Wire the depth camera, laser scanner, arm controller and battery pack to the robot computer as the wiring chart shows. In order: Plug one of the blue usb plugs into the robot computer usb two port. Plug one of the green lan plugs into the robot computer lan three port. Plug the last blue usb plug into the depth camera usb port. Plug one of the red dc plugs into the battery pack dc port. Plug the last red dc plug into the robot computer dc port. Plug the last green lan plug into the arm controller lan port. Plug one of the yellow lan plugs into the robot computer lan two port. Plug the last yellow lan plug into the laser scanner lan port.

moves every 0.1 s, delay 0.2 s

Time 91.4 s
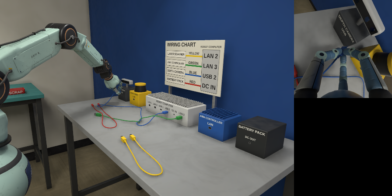C514 R454574599526569568594498466007t500489647i508505645m489507647e413492483

R494504502512507512500
R494505503512507512500
R494505503512507512500t499509496i494497496m509491494
R494506503512507512500
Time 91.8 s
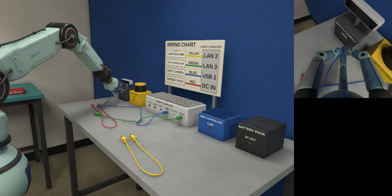C514 R451575600523560576587521456007t500489647i508505645m489507647e414492482

R494506504513507512500t499509496i498499499m508490494
R494506504513506512500t499509496i501500501m508489494
R495505504512506512500
R496506503512506512500
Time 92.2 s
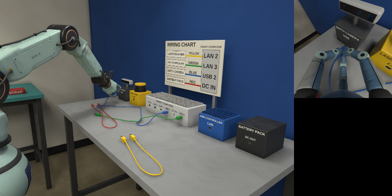C514 R449578602522549584576545454005t500488647i505503643m489508647e414494483

R496507503513505512500
R497507504513505512500
R498507504513505511500
R498505503514505511500
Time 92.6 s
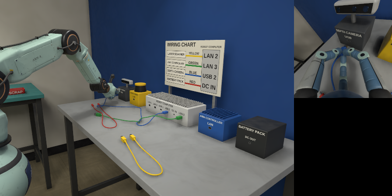C514 R447580604522537590562567458006t500488647i506503644m489507647e414499485

R499505503514505511500
R500505503512504510500
R501504502510503508500i496498497m508491494
R501502502509502506500
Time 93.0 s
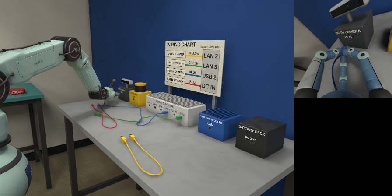C514 R446582606523522595545584469006t500489647i506503644m489507647e414506487

R501502501506501504500t499509495i500500499m508490494
R501501501503501502500
hold
hold
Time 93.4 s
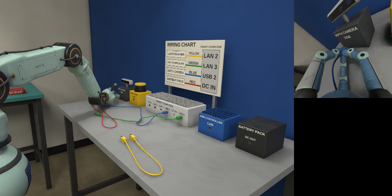C514 R446583606525513596536591479005t500489647i505503643m489508647e414512489

hold
R502501502
R504502504
R506503506
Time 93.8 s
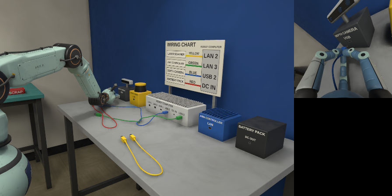C514 R447583607525512596535591479005t500489647i506503643m489508647e414512489

R508503507
R507503506
R506502505
R505500504
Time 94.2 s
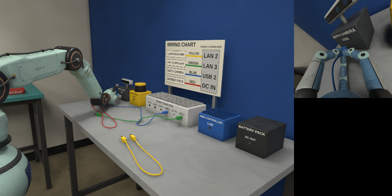C514 R449584609525512596535591479005t500489647i506503643m489508647e415516489

R504500503
R504500502
R504500502
R502501502500501500500
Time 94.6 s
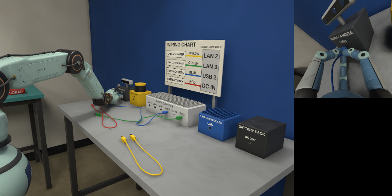C514 R451584611525512596535591479005t500489647i506503643m489508647e416519489

R502502503500502500500
R502502503501502500500
R502502503501502500500
hold
